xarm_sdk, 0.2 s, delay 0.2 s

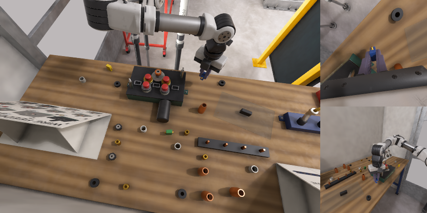R 542 282 78, 0 1 -100, 48 88 1, 13. Base. Camera 988 156 609, -44 -7 -90, -16 99 0
arm.set_servo_cartesian([542.4, 281.5, 78.4, 179.6, -0.5, 151.3])
arm.set_gripper_position(99)
base.move(0.0, 0.0, 0.0)

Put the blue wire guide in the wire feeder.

arm.set_servo_cartesian([567.7, 240.5, 92.7, 179.8, -0.2, 125.1])
arm.set_gripper_position(51)
base.move(0.0, 0.2, 0.0)
